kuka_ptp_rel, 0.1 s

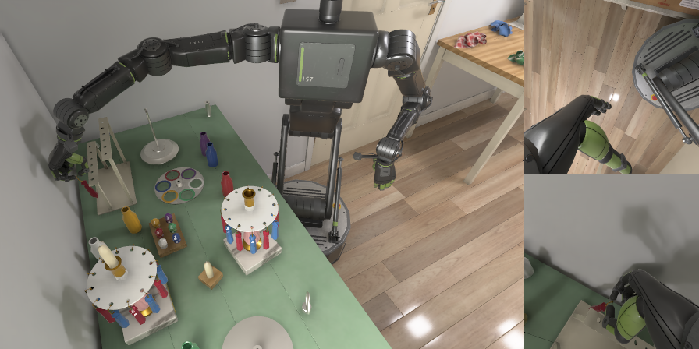R joints 93 72 -108 44 86 -58 37, 449 -723 924, -10 15 -98, 49 -85 -18, 3, tips 18 33 106, 19 58 108, 6 45 62, -10 43 56, -22 42 51. L joints -32 31 -13 126 16 -103 33, 84 267 698, -78 7 -62, -62 -20 76, 96, tips 15 12 123, 21 -106 124, 4 -106 125, -13 -107 122, -28 -104 102. Torso joints 427. Base. Camera 1026 -65 1630, -68 -10 -73, -13 99 -1

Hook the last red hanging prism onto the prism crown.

R: PTP_REL {A1 1.93, A2 0.22, A3 0.73, A4 0.19, A5 -1.24, A6 -2.13, A7 -0.48}
R: GRIP(0.0)
